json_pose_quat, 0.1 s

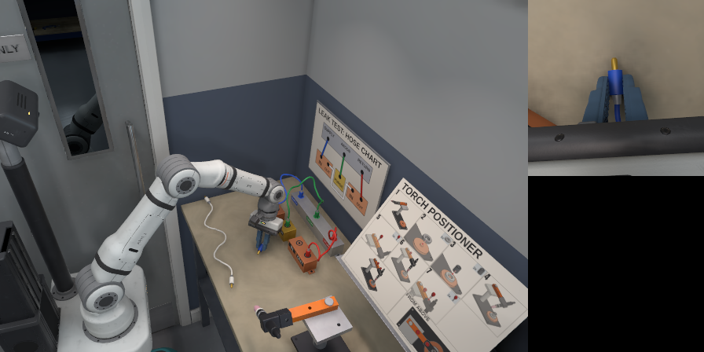R 588 122 866, -18 -19 -96, -72 70 -1, 15. Camera 261 -825 1975, 25 74 -62, 95 -30 4
{"arm": {"position": [0.588, 0.122, 0.866], "rotation": [0.120, 0.386, -0.913, 0.056], "gripper": 0.015}}

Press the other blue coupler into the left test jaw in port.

{"arm": {"position": [0.592, 0.133, 0.881], "rotation": [0.063, 0.378, -0.922, 0.045], "gripper": 0.000}}
